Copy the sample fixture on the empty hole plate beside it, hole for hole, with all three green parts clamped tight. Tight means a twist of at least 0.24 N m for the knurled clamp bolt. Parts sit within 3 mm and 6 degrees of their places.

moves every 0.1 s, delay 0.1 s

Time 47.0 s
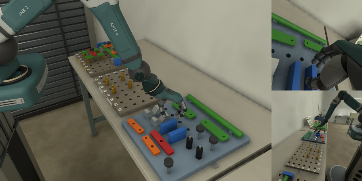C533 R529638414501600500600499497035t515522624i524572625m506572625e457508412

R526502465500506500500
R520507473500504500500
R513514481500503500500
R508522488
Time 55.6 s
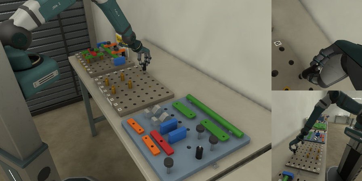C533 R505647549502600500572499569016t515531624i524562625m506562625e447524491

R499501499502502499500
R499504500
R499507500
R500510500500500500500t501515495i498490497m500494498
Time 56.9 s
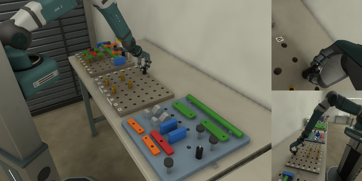C533 R505654549503600502573497568016t515531624i523563625m506562625e448529493

Rt500496500i500504500m500504500
Rt500492500i500509500m500510500
Rm500510499
Ri500504500m501506500
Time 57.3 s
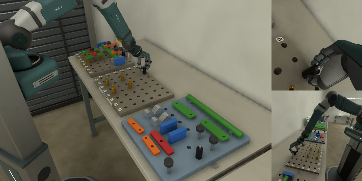C533 R505654549503600502573497568026t515526624i523568626m506567625e448529493

Rm501501500
R500493500
R500480500m500499500
R500470498
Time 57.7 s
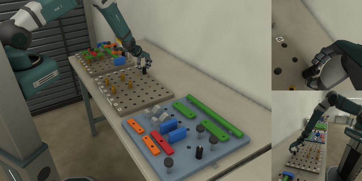C533 R505653549502600502573497568036t515522624i524572626m507572625e448529492

R501467495500501500500
R503473489500502500500
R505482481500503501500
R508490471500505501500
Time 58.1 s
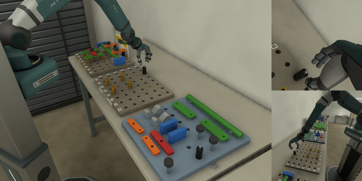C533 R505641547503600502574497567036t515521624i524572626m506572625e446519489

R511496460500507501500
R513499451500508500500
R514500447499509500500
R514499446499510501500
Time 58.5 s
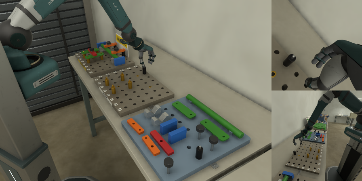C533 R509638532503600502580497560036t515521624i524572626m506572625e447513481

R515500445500511501500
R515500444500511500500
R515500444499511500500
R515500444499511500500
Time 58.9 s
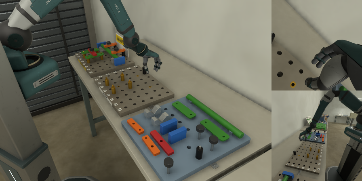C533 R515638509502600501588498547036t515521624i524572626m506572625e451510471

R515500444499511500500
R514500444499511500500
R514500443500511501500
R514500443500512501500
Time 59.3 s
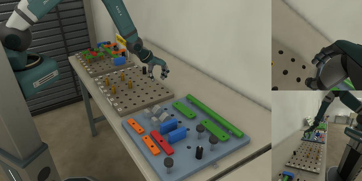C533 R521638487502600501595498532036t515521624i524572626m506572625e455508460

R515500443500512500500
R515500444499511500500
R514500444499511500500
R514499444500511500500
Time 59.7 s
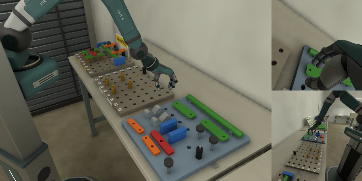C533 R527638464501600500599499516036t515521624i524572626m506572625e457508449

R514499443500511500500
R514500443500511500500
R513500443500511500500
R514499444500510500500
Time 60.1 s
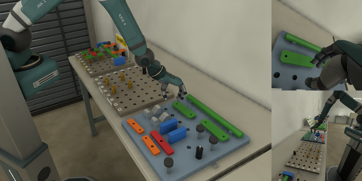C533 R533638442501600500600499499036t515521624i524572626m506572625e459510438

R514500444499510500500
R513500444499510500500
R513499443500510500500
R513500443500509501500
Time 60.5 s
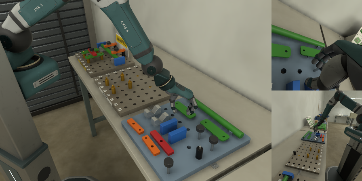C533 R539638419501600500599499485036t515521624i524572626m506572625e461513427

R513500444500509500500
R512500448500508500500
R510501455500507500500
R508506464499505500500
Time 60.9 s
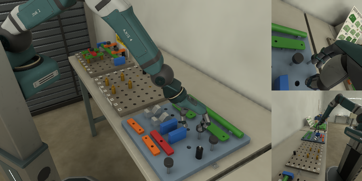C533 R545638397500600500596501471036t515521624i524572626m506572625e462518417

R506514474499503499500
R503522484499502499500
R501531492500501500500
R500532497
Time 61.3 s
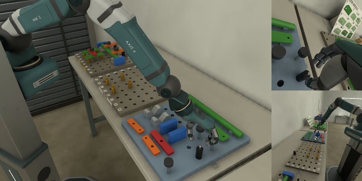C533 R548643385500600500594500466036t515521624i524572626m506572625e463526412

R500526499
R500515500
R499507500
hold
